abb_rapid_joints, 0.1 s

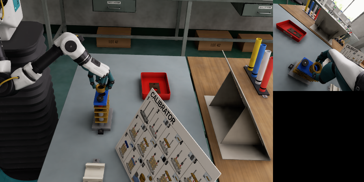R joints 8 33 123 25 -90 22, 450 -344 989, 0 0 -100, 100 -10 0, 36, tips 15 20 124, 24 71 125, 6 72 125, -10 43 56, -22 42 51. Torso joints 400. Base. Camera 498 -1347 1683, 8 81 -58, 100 -8 3
MoveAbsJ [7.8,33.3,123.0,25.0,-89.9,21.8], vmax, fine, tool0;
g_MoveTo 36.4;
Set_thumb [15.4,20.2,124.4];
Set_index [23.7,71.4,125.1];
Set_middle [5.5,71.8,125.1];
Set_ring [-10.3,43.1,55.5];
Set_little [-21.9,41.7,50.7];
Set_torso [400.2];
Set_base [0.0,0.0,0.0];

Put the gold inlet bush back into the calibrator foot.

MoveAbsJ [7.0,32.7,122.3,24.4,-88.5,21.4], vmax, fine, tool0;
g_MoveTo 21.5;
Set_thumb [16.3,33.6,122.1];
Set_index [23.0,65.4,124.0];
Set_middle [5.5,64.9,122.9];
Set_ring [-10.6,43.4,55.3];
Set_little [-21.4,41.7,50.7];
Set_base [0.0,0.1,0.0];
